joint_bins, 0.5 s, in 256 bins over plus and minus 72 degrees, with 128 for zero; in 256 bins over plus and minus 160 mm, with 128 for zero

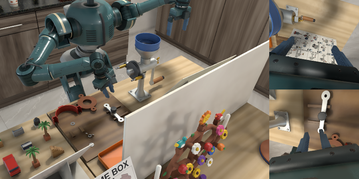R joints 71 50 -67 116 -94 86 47, 421 -147 907, 7 28 -96, 29 -92 -25, 30. L joints 128 47 -97 88 116 -111 44, 440 264 1150, 0 0 -100, 0 100 0, 110. Torso joints 330. Base. Camera 1192 -697 1682, -58 54 -62, 64 77 7

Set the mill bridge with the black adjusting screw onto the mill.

130 112 114 114 115 144 156 70 128 128 128 128 128 128 128 255 128 128 128 128
